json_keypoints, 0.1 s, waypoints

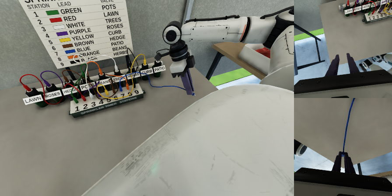R 282 -451 97, -44 -17 -88, 36 -93 0, 12. L 429 366 270, 31 -15 -94, -44 -90 0, 32. Base. Head -41 50. Camera 128 -51 494, 48 -43 -76, -66 -75 0
{"right": {"points": [335.3, -429.9, 202.3, 276.5, -435.9, 96.7, 287.9, -465.4, 96.8]}, "left": {"points": [391.9, 383.5, 382.5, 417.3, 342.6, 269.6, 439.9, 389.0, 269.7]}, "base": [0.0, 0.0, 0.000], "head": [-0.722, 0.870]}

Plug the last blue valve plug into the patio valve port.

{"right": {"points": [319.2, -453.2, 288.6, 301.4, -448.4, 169.6, 306.6, -467.7, 169.7]}, "left": {"points": [392.7, 382.9, 382.7, 418.1, 342.0, 269.8, 440.7, 388.5, 269.9]}, "head": [-0.705, 0.870]}
